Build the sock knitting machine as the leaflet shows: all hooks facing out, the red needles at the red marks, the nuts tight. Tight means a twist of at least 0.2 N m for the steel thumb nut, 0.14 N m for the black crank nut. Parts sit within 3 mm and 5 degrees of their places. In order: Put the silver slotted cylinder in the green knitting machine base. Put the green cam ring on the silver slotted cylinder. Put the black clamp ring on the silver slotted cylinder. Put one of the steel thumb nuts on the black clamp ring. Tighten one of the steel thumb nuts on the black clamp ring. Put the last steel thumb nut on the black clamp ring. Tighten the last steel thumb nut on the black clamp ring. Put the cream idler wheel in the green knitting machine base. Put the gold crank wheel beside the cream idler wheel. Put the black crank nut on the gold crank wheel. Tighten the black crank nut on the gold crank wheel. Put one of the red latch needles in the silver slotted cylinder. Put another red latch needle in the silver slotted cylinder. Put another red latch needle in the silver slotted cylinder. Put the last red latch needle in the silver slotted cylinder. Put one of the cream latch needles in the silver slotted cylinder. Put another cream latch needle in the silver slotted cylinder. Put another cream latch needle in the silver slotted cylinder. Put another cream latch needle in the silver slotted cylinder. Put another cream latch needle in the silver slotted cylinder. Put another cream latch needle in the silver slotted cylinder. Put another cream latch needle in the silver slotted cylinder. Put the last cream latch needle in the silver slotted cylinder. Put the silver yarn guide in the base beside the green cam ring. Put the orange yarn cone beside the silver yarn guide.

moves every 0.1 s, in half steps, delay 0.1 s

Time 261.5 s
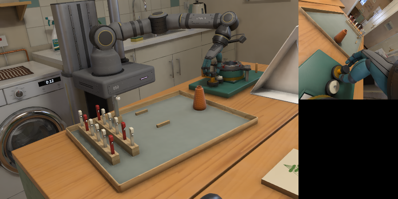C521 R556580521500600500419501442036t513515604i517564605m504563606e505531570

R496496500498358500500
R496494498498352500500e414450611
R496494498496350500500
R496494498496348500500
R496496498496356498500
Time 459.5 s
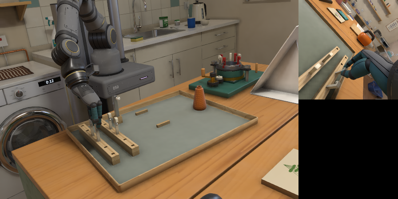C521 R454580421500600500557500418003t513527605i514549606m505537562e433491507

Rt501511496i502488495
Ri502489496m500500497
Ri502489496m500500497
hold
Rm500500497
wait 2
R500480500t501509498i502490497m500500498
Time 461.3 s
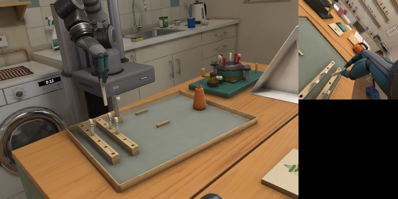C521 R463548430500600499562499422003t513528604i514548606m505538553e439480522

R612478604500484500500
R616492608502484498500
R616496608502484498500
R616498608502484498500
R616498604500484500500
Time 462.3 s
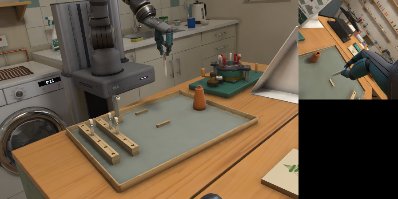C521 R509544469501600499577498437002t513528604i514548606m505537554e446473546

R616500604500482500500
R616502606500482500500
R616504608500482498500
R616502608500482498500
R616502608500482498500
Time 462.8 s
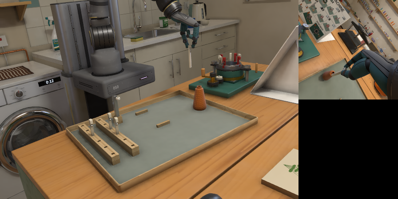C521 R531544489501600499584498446002t513528604i514548606m505537554e448473547

R616500606498484498500
R616500604498484498500
R616500602500484498500
R618502602500484498500
R618502602500486498500
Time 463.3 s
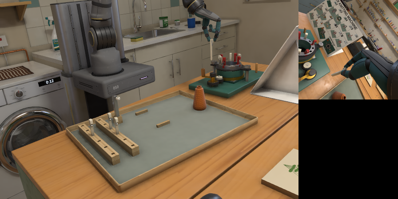C521 R554543509502600498590498456002t513528604i514548606m505537554e455475540

R620502603498486498500e587538471
R616502606498486498500e591544481
R610502604500488498500
R597508595500490498500
R581520580500492498500
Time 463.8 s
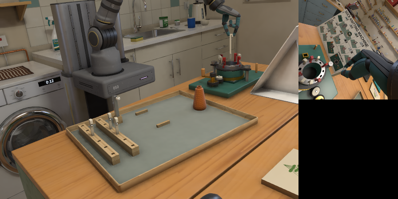C521 R577543529502600498593497465002t513528604i514548606m505537554e472482535

R559542557500492498500
R538564538500492498500
R521572521
R511568511
R504548506
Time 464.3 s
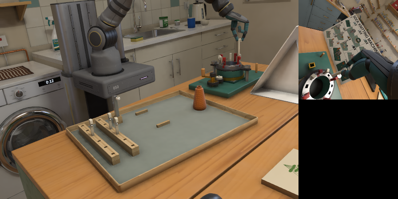C521 R587552538503600498595497469002t513528604i514548606m505537554e484490536

hold
hold
hold
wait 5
R502500496
R506500492502498502500
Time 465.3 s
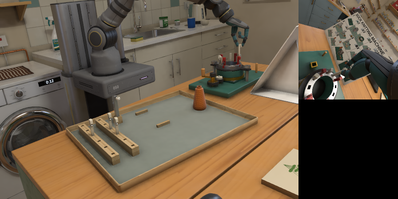C521 R588557539503600498595496470002t513528604i514548606m505537554e485491536

hold
hold
hold
hold
hold
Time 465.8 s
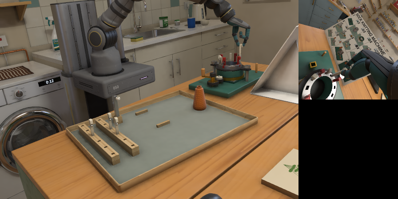C521 R589557538502600499595498470002t513528604i514548606m505537554e486492535

hold
hold
R500500502500502502500
R502502502
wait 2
R500508500
R498514500
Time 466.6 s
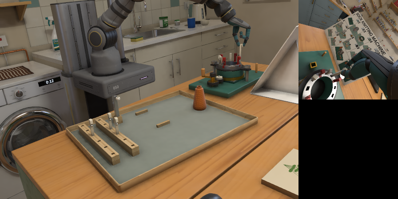C521 R589557538501600499595498469002t513528604i514548606m505537554e487493536

R498514500
hold
hold
hold
hold
R500516498
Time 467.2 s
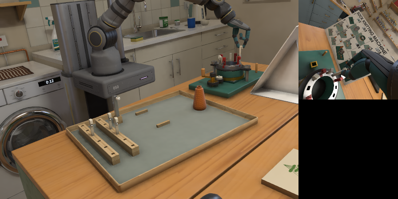C521 R589559539501600499595498469002t513528604i514548606m505537554e487493536

R500530498
R500542498
R500548498
R500546498
R500542498
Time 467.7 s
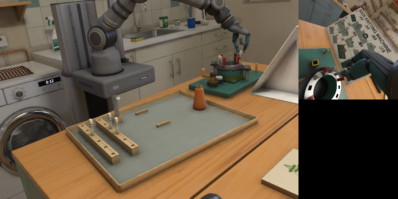C521 R589564538501600499595498469002t513528604i514548606m505537554e488494536

R498530498
hold
hold
hold
hold
Rt501503499i501497499
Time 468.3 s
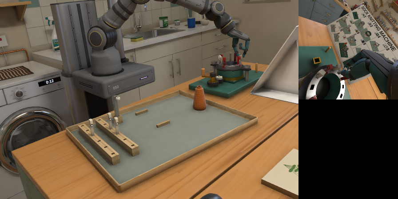C521 R589569538501600499595498469003t513527604i514548606m505537554e489495536

Rt500499500i500499500
Ri500501500
Rt500498500i500502500
Rt500498500i500502500
R500502498t500497500i499503500
Rt500495500i499508499m500499502
Rt500497500i499507499m500499504
Rt500499500
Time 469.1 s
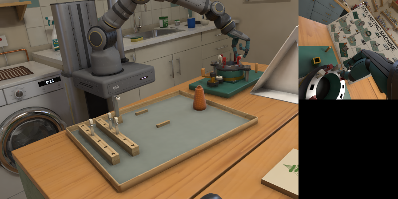C521 R589569538501600499595498469010t513522604i513554605m505537555e489496536

Ri500501500
Rm500501504
hold
hold
R496484498m500500502
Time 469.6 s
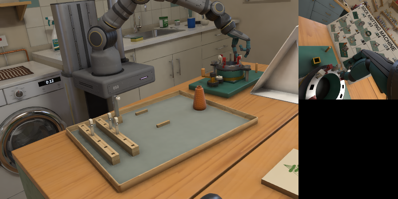C521 R589569538501600499595498469012t513522604i513557605m505537560e489496536

R492468494
R477462481
R460466468m500500501
R433478446
R412488427e424450472
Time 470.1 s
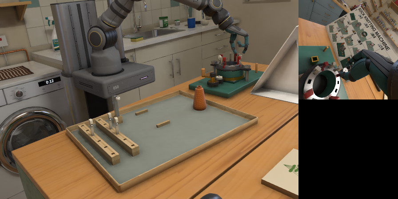C521 R585563535502600499595498470012t513522604i513556605m505537562e486492535

R393496412
R385500406
R381502407
R379502409
R379502409
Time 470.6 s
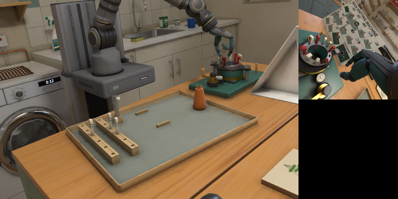C521 R565562519502600499595498470012t513522604i513556605m505537562e470482531

R379502407t500499500i500501500
R378502405
R378502403500502502500
R378502401500506502500e413494487
R378502399500512502500e415498487
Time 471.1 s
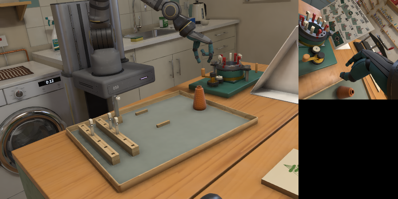C521 R541562501502600499595498469013t513521604i513557605m505537562e452477531

R378502399502516502500e417502489
R378500401502520500500e420502495
R376502403502522500500e424506498
R376502403500524500500e428508500
R378504405500526502500e434510502
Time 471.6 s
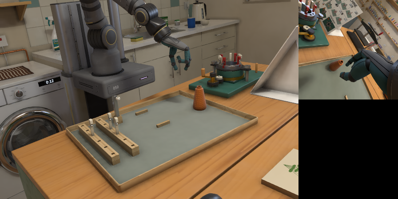C521 R517562483502600499591498459013t513521604i513557605m505537562e436477529

R378502405500528502500e442510501
R380502405500528502500e448512501
R380502403500528502500
R378502403500530502500
R376500401500530500500
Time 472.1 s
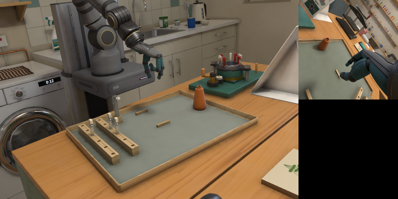C521 R494562465501600499582499443013t513521604i513557605m505537562e424480529

R376502403500530500500
R378502405500528500500
R381504407502526502500
R381504407500526502500
R383512406500524502500
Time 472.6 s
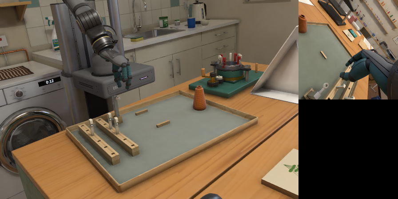C521 R470562446501600500570499428013t513521604i513557605m505537562e416484527

R387522410500522502500
R402544423500520502500
R421562440500516502500
R448568463500512502500
R471564480500508500500
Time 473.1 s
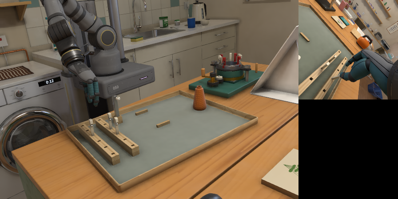C521 R450568431501600501559500420013t513521604i513557605m505537562e411491520

R487544491
hold
hold
hold
hold
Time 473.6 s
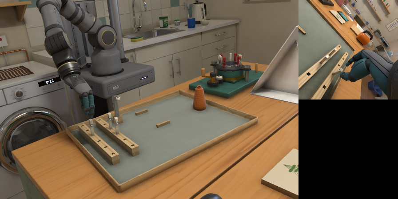C521 R447575430501600501557500418013t513521604i513557605m505537562e409494516

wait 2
R502514502498500502500
R504524502
R504532502
R504532500
R502524500
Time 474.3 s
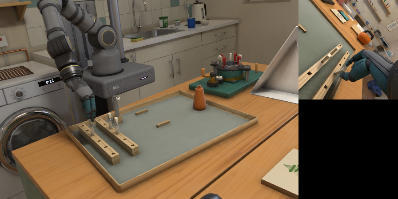C521 R448578430500600500557500418013t513521604i513557605m505537562e409494516

hold
hold
Rt500503500i500498500
Rt500505500i500496500
Ri500496500
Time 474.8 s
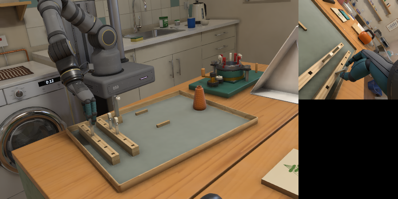C521 R448580430500600500557500418012t513522604i513557605m505537562e409495515

Rt500504500i500496500
Rt500504500i500495500
Rt500504500
Rt499504500i500495500
Rt499500500i500499500
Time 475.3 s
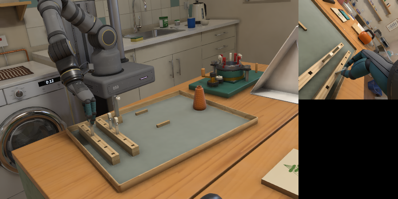C521 R448580430500600500557500418003t513528605i513551606m505537562e409495515

Rt500504498i501495498m500500499
Rt501508497i501491497m500500497
Rt502511496i502490496
Rm500500497
Rm500500497
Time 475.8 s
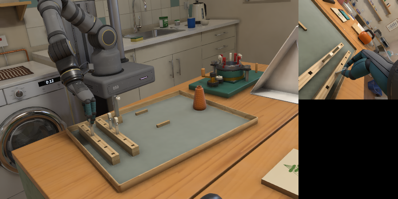C521 R448580430500600500557500418001t513529604i513549605m505537560e409495515

Rt501510497
Rm500500497
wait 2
R500484500m500500498
R500464500
R500436500
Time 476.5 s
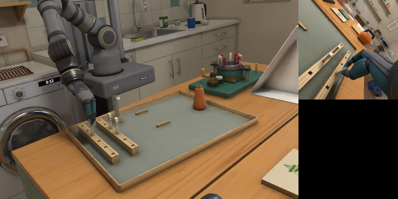C521 R448580430500600500557500418001t513529604i514549605m506537555e409495515

R500416498m500501498
R500406498
R500408500e504476532
R500424502
R500442502
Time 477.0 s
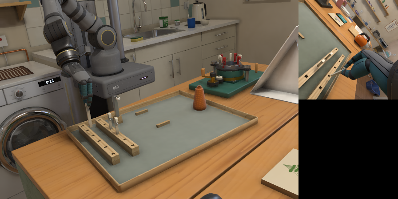C521 R448565430500600499557500418001t513529604i514549605m506538553e411490520

R500464502
hold
hold
hold
hold
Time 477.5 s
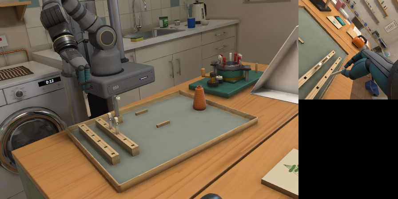C521 R448557430500600500557500418001t513529604i514549605m506538553e411488523

B500501500
B500510500
B500525500
B500540500
B500548500
B500547500
